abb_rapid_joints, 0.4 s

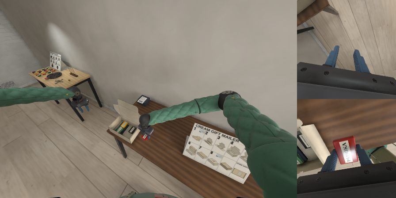R joints 73 26 -110 113 -117 72 -51, 556 24 144, 0 0 -100, -57 -82 0, 49. L joints 97 65 -126 91 -88 59 -135, 747 574 232, 0 0 -100, -34 94 0, 39. Torso joints 940. Base. Head 0 41. Camera 149 5 906, 75 0 -67, 0 -100 0
T_ROB_R: MoveAbsJ [73.0,26.1,-110.4,113.0,-116.9,71.5,-51.4], vmax, fine, tool0;
T_ROB_R: g_MoveTo 49.0;
T_ROB_L: MoveAbsJ [96.8,64.8,-126.3,91.4,-88.1,59.5,-134.7], vmax, fine, tool0;
T_ROB_L: g_MoveTo 39.2;
Set_torso [940.0];
Set_base [0.0,0.0,0.0];
Set_head [0.0,41.3];

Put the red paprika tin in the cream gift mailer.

T_ROB_R: MoveAbsJ [72.3,16.3,-108.3,102.9,-113.7,71.9,-55.7], vmax, fine, tool0;
T_ROB_R: g_MoveTo 43.5;
T_ROB_L: MoveAbsJ [96.9,64.8,-126.3,91.6,-88.2,59.5,-134.6], vmax, fine, tool0;
